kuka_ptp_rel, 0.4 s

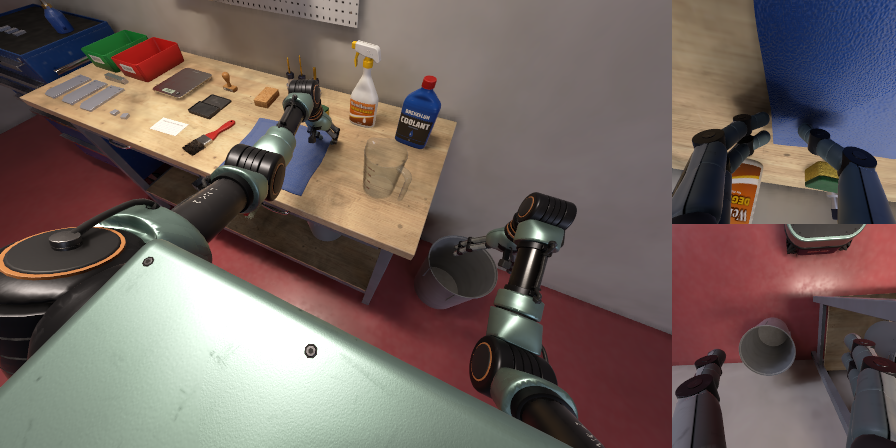R joints 25 0 85 0 -110 -90, 543 -238 860, 0 0 -100, 0 100 0, 126, tips 0 -75 146, 12 74 147, -12 74 147. L joints 57 14 35 15 -68 -96, 761 373 920, 43 -3 -90, -9 99 -8, 30, tips 0 24 145, 12 -24 147, -12 -23 147. Torso joints 742. Camera 116 30 1489, 48 23 -85, 43 -90 0

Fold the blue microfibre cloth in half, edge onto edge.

R: PTP_REL {A1 -0.02, A2 -0.02, A3 0.07, A4 -0.02, A5 -0.04, A6 -0.01}
L: PTP_REL {A1 0.17, A2 0.54, A3 -0.49, A4 0.49, A5 0.21, A6 -0.58}
L: GRIP(8.8)
L: SET_thumb({thumb_x 0.0, thumb_y -9.0, thumb_z -2.4})
L: SET_index({index_x 0.0, index_y 7.2, index_z -1.9})
L: SET_middle({middle_x 0.0, middle_y 6.6, middle_z -1.7})
